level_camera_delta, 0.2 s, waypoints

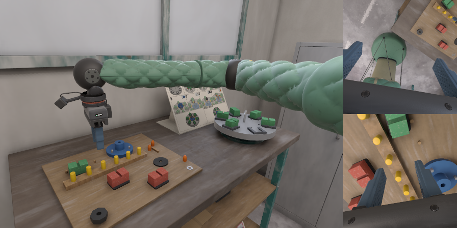R -218 292 544, 1 100 0, -52 0 85, 46. L -283 -130 251, 0 100 0, 46 0 89, 110. Camera 401, 1 33 94, 100 -4 0

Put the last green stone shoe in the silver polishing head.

R454514479500496501500 L500500500
